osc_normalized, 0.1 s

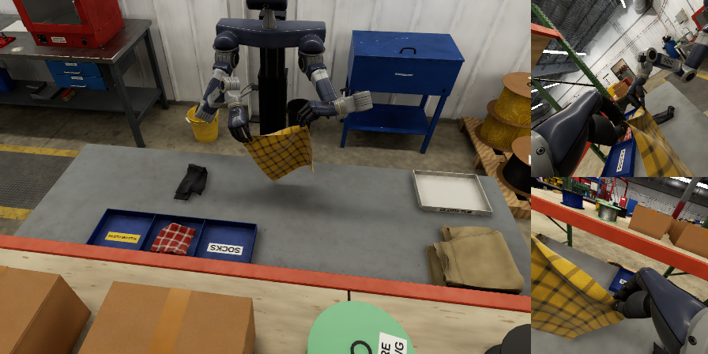R 589 -16 286, 16 38 -91, 98 4 19, 0, tips 14 40 125, 21 50 126, 3 48 126, -13 47 122, -28 49 110. L 572 199 376, 10 -61 -79, -14 78 -61, 0, tips 16 -42 122, 21 -57 125, 4 -57 124, -13 -54 122, -27 -55 110. Base. Camera 1714 217 1183, -71 -11 -70, -13 99 -2

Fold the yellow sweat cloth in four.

[-0.009, -0.018, 0.045, -0.057, -0.025, -0.020, 0.99, 0.000, 0.000, 0.000, 0.000, 0.000, 0.000, 0.000, 0.000, 0.000, 0.000, 0.000, 0.000, 0.000, 0.000, 0.000, 0.004, 0.005, -0.028, -0.001, 0.000, 0.007, 1.00, 0.000, 0.000, 0.000, 0.000, 0.000, 0.000, 0.000, 0.000, 0.000, 0.000, 0.000, 0.000, 0.000, 0.000, 0.000, 0.000, 0.000, 0.000]
